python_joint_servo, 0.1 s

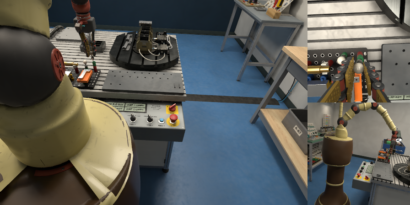R joints 2 39 21 77 0 42 11, 705 -24 1037, 0 0 -100, -23 -97 0, 19. Torso joints 415. Base. Camera -250 -154 1505, 72 -18 -67, -21 -98 4
arm.servo_j([0.037, 0.680, 0.374, 1.341, 0.000, 0.739, 0.192])
arm.gripper.move(0.019)
torso.move(0.415)
base.move(0.000, 0.000, 0.000)

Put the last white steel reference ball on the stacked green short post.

arm.servo_j([0.042, 0.675, 0.377, 1.346, 0.014, 0.730, 0.176])
arm.gripper.move(0.000)
